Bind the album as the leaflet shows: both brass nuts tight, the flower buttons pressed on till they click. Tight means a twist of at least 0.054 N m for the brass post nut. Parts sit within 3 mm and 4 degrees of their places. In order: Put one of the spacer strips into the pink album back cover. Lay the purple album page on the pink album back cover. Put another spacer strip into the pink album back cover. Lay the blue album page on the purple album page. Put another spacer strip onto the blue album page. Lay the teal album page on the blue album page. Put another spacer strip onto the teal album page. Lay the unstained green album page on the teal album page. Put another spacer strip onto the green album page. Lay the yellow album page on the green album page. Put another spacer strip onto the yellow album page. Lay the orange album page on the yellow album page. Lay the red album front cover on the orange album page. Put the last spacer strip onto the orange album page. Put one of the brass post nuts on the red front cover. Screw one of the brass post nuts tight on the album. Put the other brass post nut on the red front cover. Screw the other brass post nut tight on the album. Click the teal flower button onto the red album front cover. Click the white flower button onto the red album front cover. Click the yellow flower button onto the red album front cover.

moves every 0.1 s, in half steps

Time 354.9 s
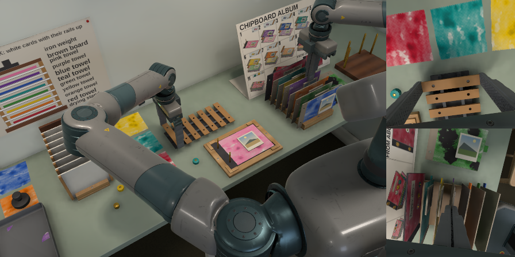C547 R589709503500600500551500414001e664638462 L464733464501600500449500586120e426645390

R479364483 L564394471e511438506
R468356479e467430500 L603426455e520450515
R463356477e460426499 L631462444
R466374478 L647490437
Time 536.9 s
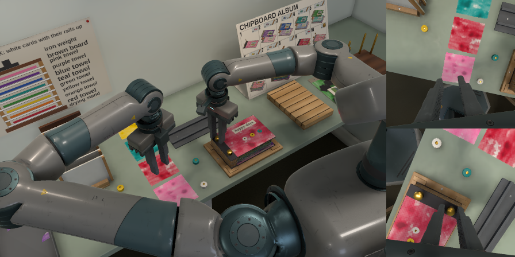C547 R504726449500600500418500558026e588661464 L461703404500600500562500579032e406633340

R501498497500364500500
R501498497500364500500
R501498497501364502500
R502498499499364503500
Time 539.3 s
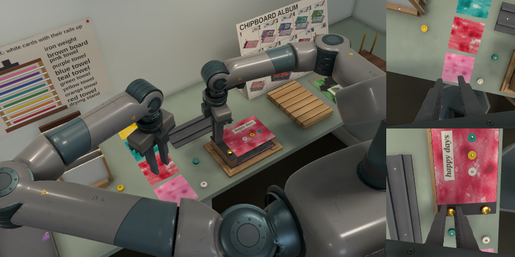C547 R504726449500600500523500403017e587657464 L461703404500600500562500579032e406633339

R502498499500636500500
R502498499500636500500
R502498499500636500500
R502498499500636500500
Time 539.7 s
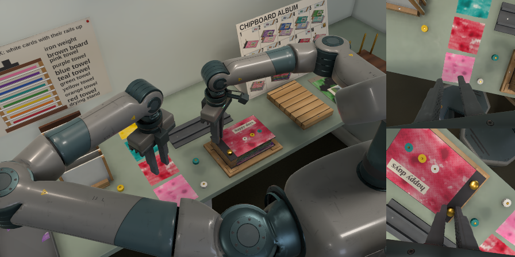C547 R504726449500600500453500412017e588659464 L461703404500600500562500579032e406633339

R502498499500636500500
R502498499500636500500
R503498501500636500500
R503498501500636500500
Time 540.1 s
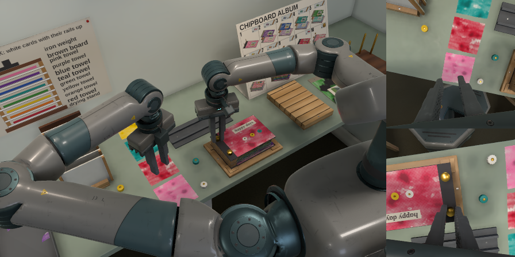C547 R504726449500600500401500485017e588660464 L461703404500600500562500579032e406633339

R503498501499636498500
R503498501499638498500
R503498501499638498500
R502498499502624499500
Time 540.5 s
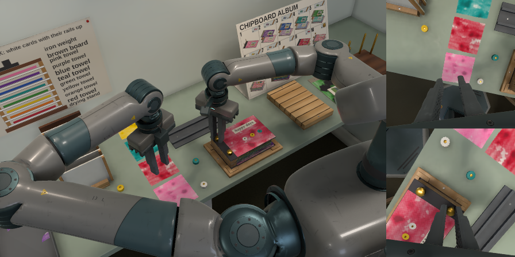C547 R504726449500600500416500554017e588662464 L461703404500600500562500579032e406633340

R501498497502582499500
R501498497500540500500
hold
hold
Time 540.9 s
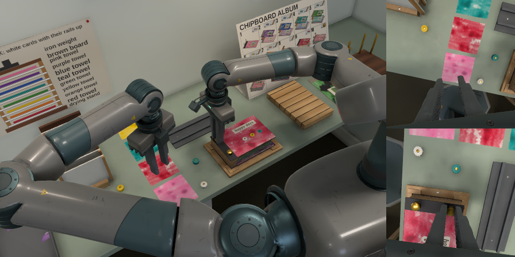C547 R504726449500600500449500586017e588662464 L461703404500600500562500579032e406633339

hold
R502498499500500500515
hold
hold
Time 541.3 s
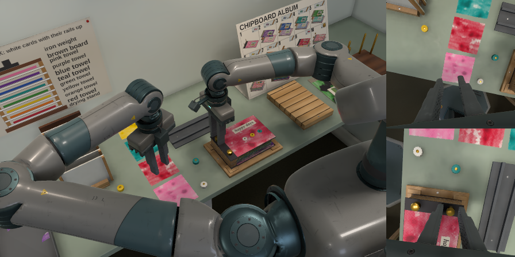C547 R504726449500600500450500586032e587662464 L461703404500600500562500579032e406633339

hold
R501492497
R502480499
R504466498
R506456499
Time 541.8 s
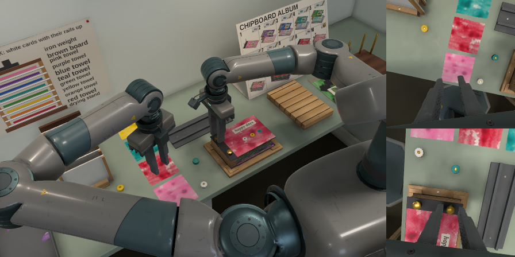C547 R504722449500600500450500586032e587661464 L461703404500600500562500579032e406633339

R518454501500494500500
R545462506500472500500
R573472510500448500500 L508504507500496500504
R590478514501424502500 L524520529500482500500
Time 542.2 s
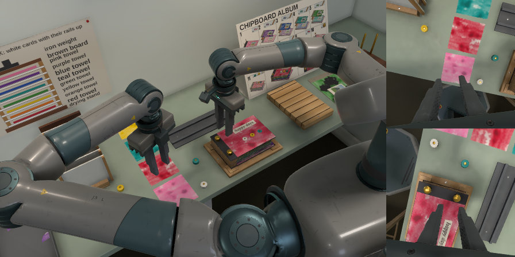C547 R510717450500600500438500578032e593657466 L461703404501600500561500579036e406633340

R597482515500410500500 L540540554501460502500
R598482517500398500500 L556560580501428502500e528502613
R598484517499392498500 L566572595500402500500e538506630
R597482515500386500500 L571578602500384500500e548514639
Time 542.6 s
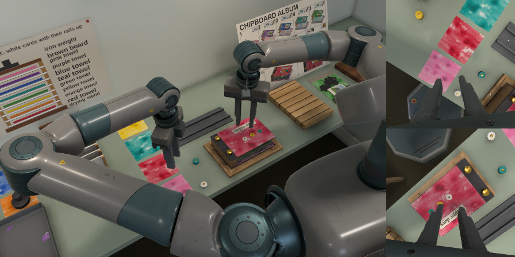C547 R529714453500600500403500522032e610656470 L471714419500600499520501598036e411633357

R599482514500382500500 L573580601502378499500e555526635
R599482514500378500500 L570584595503382501500e558536625
R599482514499374498500 L560584583503400501500e552542604
R597482515499372498500 L538584555503438501500e537546571
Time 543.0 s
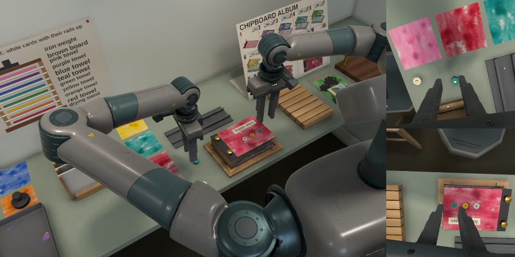C547 R546711456500600500413500450032e627654471 L482729435500600499455501589036e420638379

R597482515499372498500 L519574527504470498500
R596482513500372500500 L505546506504492498500
R595482511500372500500
R596484513500374500500
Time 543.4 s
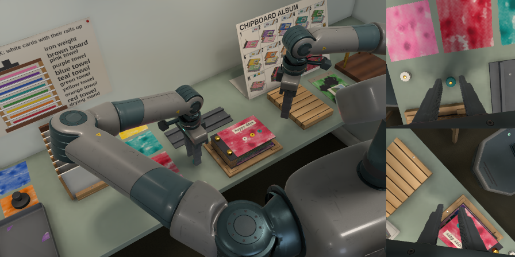C547 R562708459499600500473500404032e644654469 L483737437500600500449500586036e422644384

R597484515500378500500 L502500499
R597484515499380498500e591494473
R595482516499384498500
R594482514500390500500
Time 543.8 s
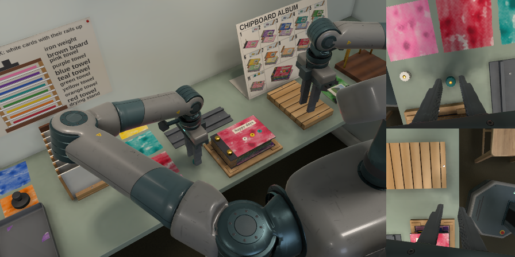C547 R579705462500600500544500410032e661653464 L484737437500600500449500586036e422644384

R587484513500396500500
R573486510500402500500
R552490507501416497500
R528494503501446497500 L499498498
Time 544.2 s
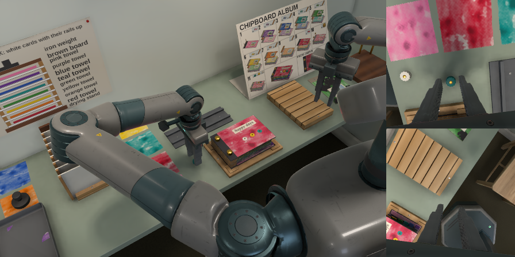C547 R591703464499600500582500443032e674653459 L484737437500600500449500586036e422644384

R511498499
R504498498500494500500
hold
hold
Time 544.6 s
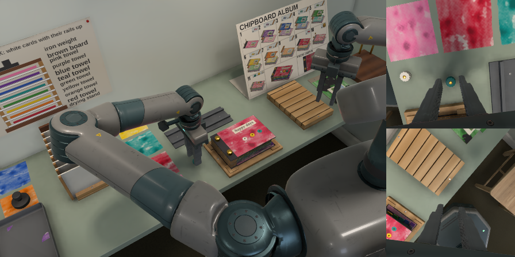C547 R592703464500600500588500453032e675654458 L483737437500600500449500586036e422644384

hold
hold
R497500497
hold
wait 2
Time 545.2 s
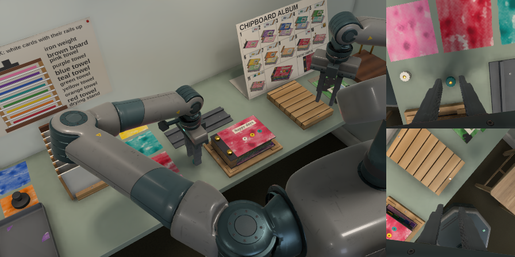C547 R592703464500600500588500452032e675654458 L483737437500600500449500586036e422644384

L503506501500478500500
L505516502500458500500
L505522502500462500500
L504522500
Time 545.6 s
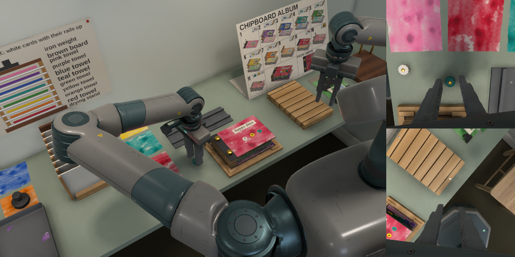C547 R592703464500600500588500452032e675654458 L484740438500600500435500576036e423646385

L501514497500494500500
L501508497
hold
L499500498500500500478
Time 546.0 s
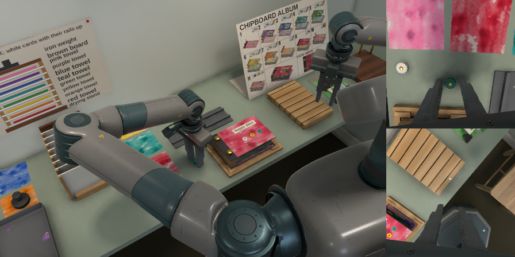C547 R592703464500600500588500452032e675654458 L484742438500600500433500574036e423647385

hold
hold
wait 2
L502498499501500502504
L502492499
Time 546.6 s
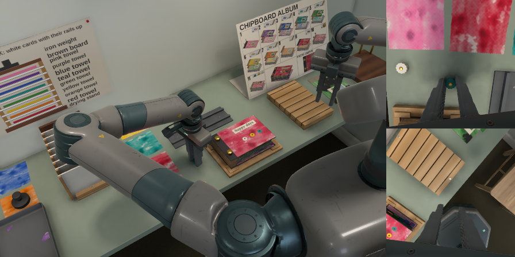C547 R592703464500600500588500452032e675654458 L484742438500600500433500574022e423647385

L501464497
L501428497e499458494
L504390500500504500500e500436491
L519374502499506498500e507426497
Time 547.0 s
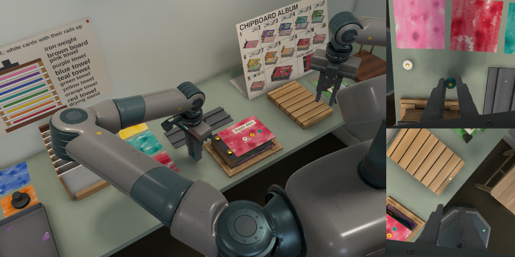C547 R592703464500600500588500452032e675654458 L484732438500600501433499575022e423641384

L556398516499510498500
L597436528500512500500
L628472538498514501500
L641488543500514500500
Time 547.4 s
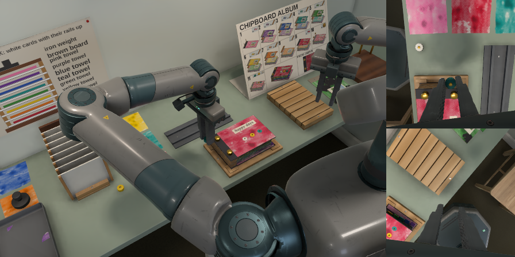C547 R592703464500600500588500452032e675654458 L498718442500600500439500579022e431633393

R501498497 L644496541500514500500e609498604
L644498541502512499500e611496594
L640498541502512499500
L629504537502512499500
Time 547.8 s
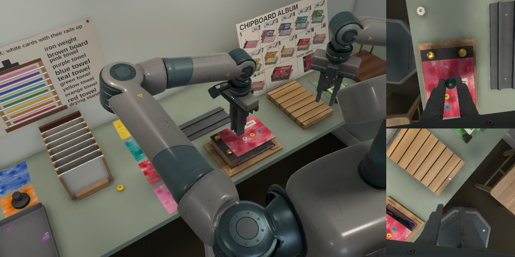C547 R592703464500600500588500452032e675654458 L523718450499600500445500583022e451632410

L594522527
L553538515501506497500
L518534505
hold
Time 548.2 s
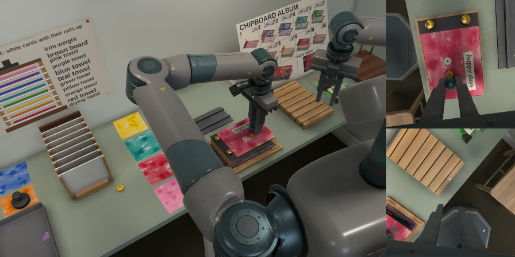C547 R592703464500600500588500452032e674654458 L536723454500600499449500586022e461636418

L499504498502500499500
hold
L501498497
R499498498
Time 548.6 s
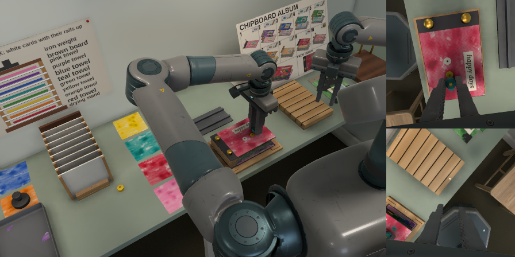C547 R592703464500600500588500452032e675654458 L536723454500600500449500586022e461636418

hold
hold
L498496496
hold
hold
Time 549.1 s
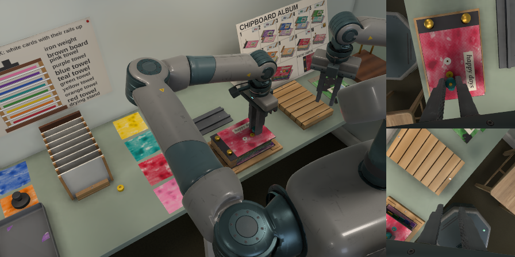C547 R592703464500600500588500452032e675654458 L536723454500600500449500586022e461636418

hold
L514500507
L528500513500498500500
L528504513
